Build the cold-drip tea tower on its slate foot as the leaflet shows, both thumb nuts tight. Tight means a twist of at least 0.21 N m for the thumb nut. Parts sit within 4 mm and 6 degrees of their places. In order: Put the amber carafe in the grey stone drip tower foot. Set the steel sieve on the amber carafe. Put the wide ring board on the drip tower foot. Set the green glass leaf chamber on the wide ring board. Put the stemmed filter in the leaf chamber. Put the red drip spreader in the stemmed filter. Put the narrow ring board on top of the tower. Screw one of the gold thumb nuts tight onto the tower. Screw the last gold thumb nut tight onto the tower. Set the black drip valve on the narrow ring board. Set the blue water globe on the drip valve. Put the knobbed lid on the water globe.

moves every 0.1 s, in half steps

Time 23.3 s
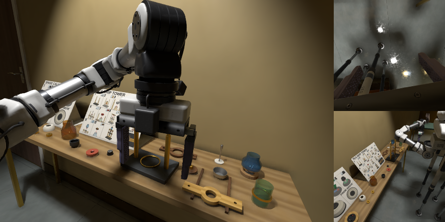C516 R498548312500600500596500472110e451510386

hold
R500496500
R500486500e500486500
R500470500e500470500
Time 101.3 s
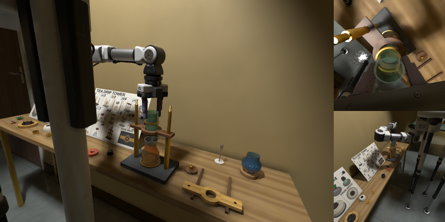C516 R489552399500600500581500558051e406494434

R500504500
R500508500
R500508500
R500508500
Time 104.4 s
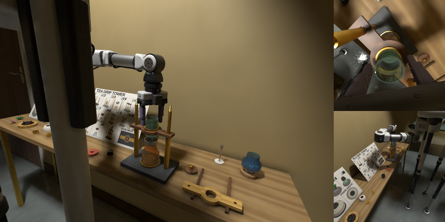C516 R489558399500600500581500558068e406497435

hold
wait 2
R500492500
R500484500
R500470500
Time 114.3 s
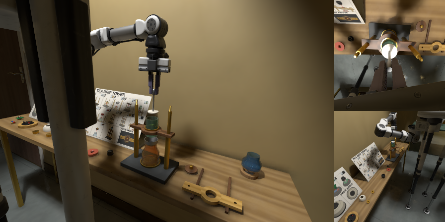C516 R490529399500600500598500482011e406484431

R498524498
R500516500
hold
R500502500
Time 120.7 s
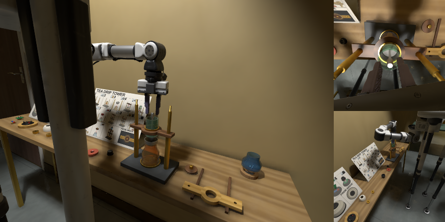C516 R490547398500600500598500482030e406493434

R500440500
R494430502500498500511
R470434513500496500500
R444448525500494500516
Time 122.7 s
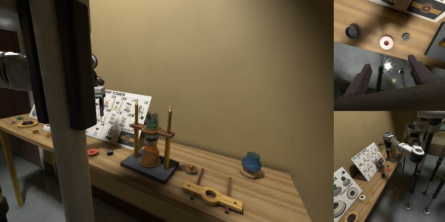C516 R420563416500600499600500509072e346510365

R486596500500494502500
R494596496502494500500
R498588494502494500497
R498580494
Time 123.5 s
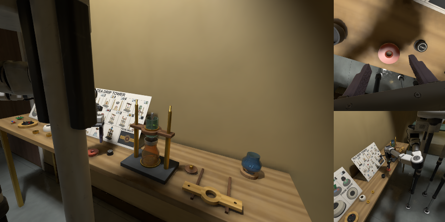C516 R418593415500600500599500514074e347525360

R498526498
R498518498500498500500
R500508500
hold
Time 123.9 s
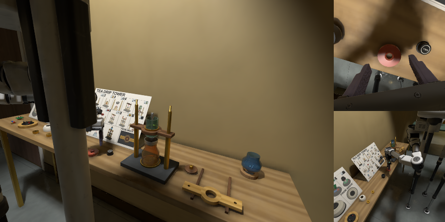C516 R418597415500600500599500515074e347527359

hold
hold
R500504500
R500510500500500500503
R500520500
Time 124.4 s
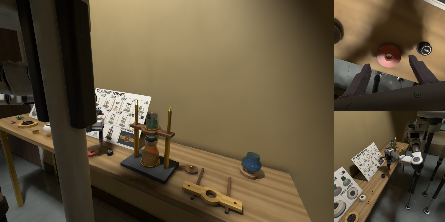C516 R418598415500600500599500515074e347527360

R500526500
R500530500e504518498
R500532500500500500495
R500528500
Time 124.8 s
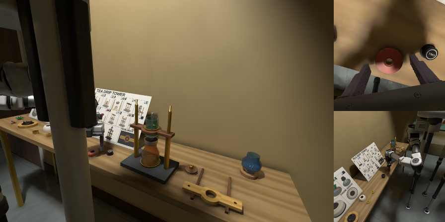C516 R418604415500600500599500515077e348530359

R500522500
R500516500
R500510500
hold
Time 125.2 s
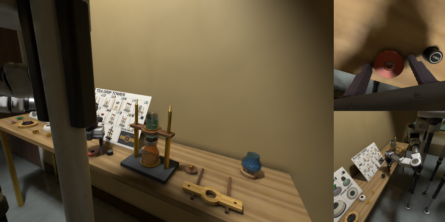C516 R418607415500600500599500515072e348532360

hold
hold
R500500500500500500469
hold
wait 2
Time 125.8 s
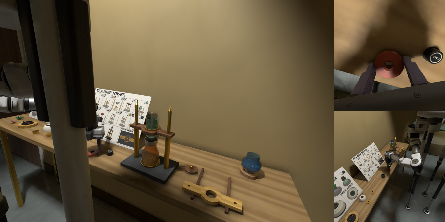C516 R418607415500600500599500515053e348532360

hold
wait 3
R500494500
R500484500
R500466500e496488498
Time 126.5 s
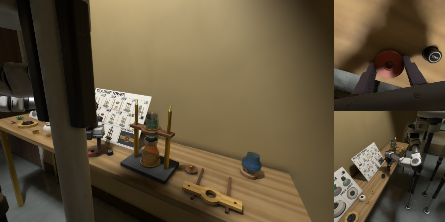C516 R418606415500600500599500515053e348531360

R500452500
R498436500
R500422500e492464500
R504410500
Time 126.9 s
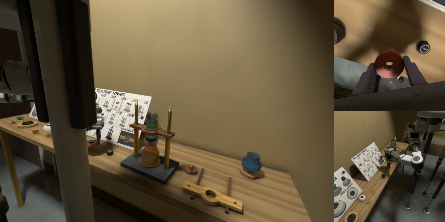C516 R418593415500600500599500515053e347525360

R508404502e496460512
R508422504
R506460502
hold
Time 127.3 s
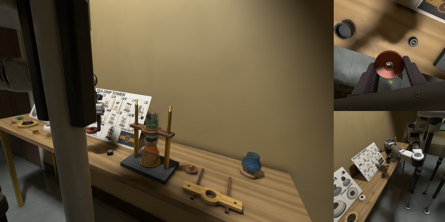C516 R419578416500600500599500515053e346518362

hold
hold
R504496504
R510490508
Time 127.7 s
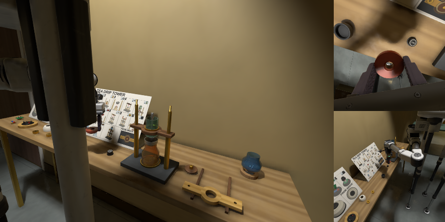C516 R420578416500600500599500515053e346518362

R516480514
R524468520
R532456525
R541446529
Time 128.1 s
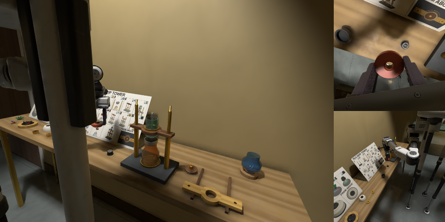C516 R426570420500600500599500515053e348516371

R549436529
R552426523
R554422511
R552420501
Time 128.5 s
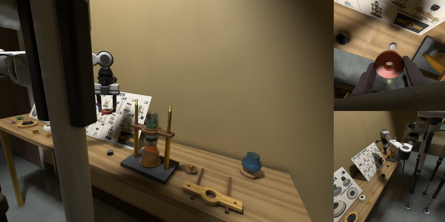C516 R436555424500600500599500515053e353507387

R552420491
R554420487
R556422483
R558426481
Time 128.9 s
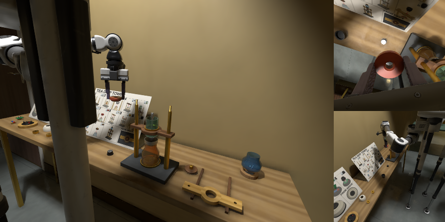C516 R447539422500600500599500515053e360496398

R564436473
R571446467
R577462461
R581478457
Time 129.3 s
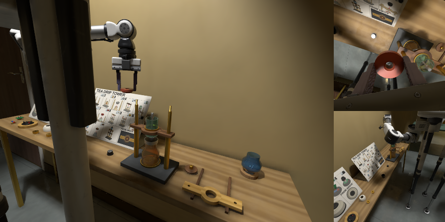C516 R462529415500600500599500515053e371484408

R581490453
R583498450
R583500450e589476552
R579502451e595494556
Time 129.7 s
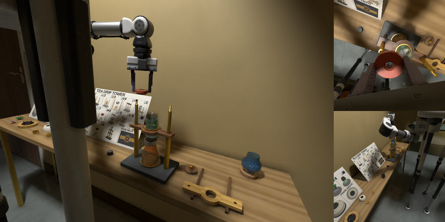C516 R480528404500600500599500515053e388476419

R569516459
R555534467e573514543
R532548479e549540537
R514552492
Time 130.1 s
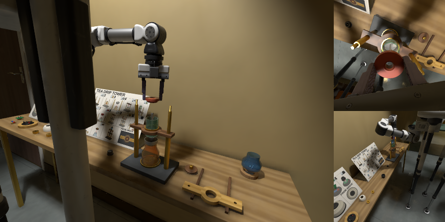C516 R489535399500600500599500515053e404479429

R504548500
R500538500
R500526502
R500516502
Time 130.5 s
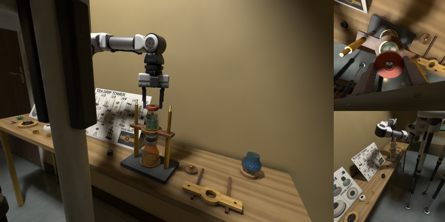C516 R490542399500600500599500515053e405483431

R500508500
hold
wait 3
R500502500
R500506498
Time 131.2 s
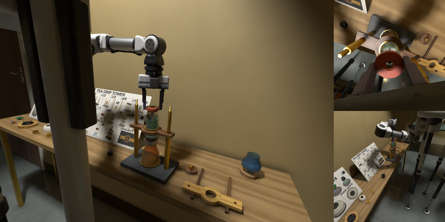C516 R490543399500600500599500515053e405484431

R500506498
R500506498
R502504500
R502504500
